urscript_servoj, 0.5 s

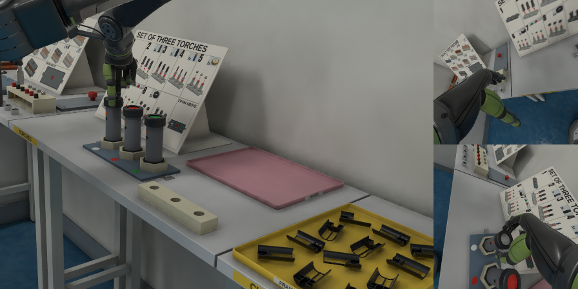R joints 122 41 -132 122 67 -36 58, 446 -109 130, -1 -1 -100, 82 57 -1, 55, tips 15 12 124, 24 82 125, 6 82 125, -10 40 66, -22 39 59. L joints 87 67 -77 140 62 -86 72, 390 216 181, 0 -1 -100, -100 0 0, 96, tips 15 12 123, 21 -106 124, 4 -106 125, -13 -107 122, -28 -104 102. Torso joints 382. Base. Camera -523 -881 422, 85 42 -31, 46 -88 7
servoj([2.1326, 0.7129, -2.3035, 2.1265, 1.1673, -0.6225, 1.0209]) # right
rq_move(108) # right
set_thumb([0.015, 0.012, 0.124]) # right
set_index([0.024, 0.082, 0.125]) # right
set_middle([0.006, 0.082, 0.125]) # right
set_ring([-0.010, 0.040, 0.066]) # right
set_little([-0.022, 0.039, 0.059]) # right
servoj([1.5158, 1.1740, -1.3456, 2.4439, 1.0746, -1.4926, 1.2614]) # left
rq_move(0) # left
set_thumb([0.015, 0.012, 0.123]) # left
set_index([0.021, -0.106, 0.124]) # left
set_middle([0.004, -0.106, 0.125]) # left
set_ring([-0.013, -0.107, 0.122]) # left
set_little([-0.028, -0.104, 0.102]) # left
set_torso([0.382])
set_base([0.000, 0.000, 0.0000])

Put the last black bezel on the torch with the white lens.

servoj([1.9535, 0.8147, -2.1033, 1.9391, 1.8487, -0.6167, -0.1822]) # right
rq_move(107) # right
set_thumb([0.015, 0.011, 0.124]) # right
servoj([1.5180, 1.1734, -1.3443, 2.4433, 1.0780, -1.4946, 1.2605]) # left
set_torso([0.381])
set_base([0.000, 0.000, -0.0002])
